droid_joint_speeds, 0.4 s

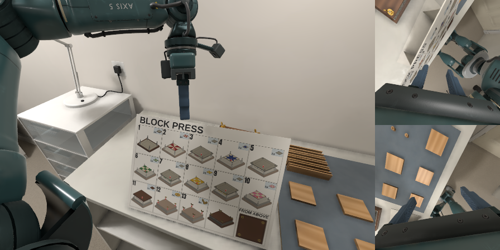R joints 60 66 -47 114 85 -109 87, 399 -330 187, 0 -1 -100, -70 -71 0, 110. L joints 133 46 -119 96 -42 95 -14, 395 209 326, -28 -20 -94, -80 -50 34, 45. Torso joints 362. Base. Head 29 36. Camera 106 42 526, 71 39 -58, 48 -88 0

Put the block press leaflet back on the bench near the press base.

[0.01, 0.00, 0.00, 0.00, 0.00, -0.01, 0.00, 0.00, 0.45, 0.43, -0.14, 0.64, -0.14, -0.22, 0.68, 0.23, -0.003, 0.000, 0.000, 0.000, 0.00, 0.00]
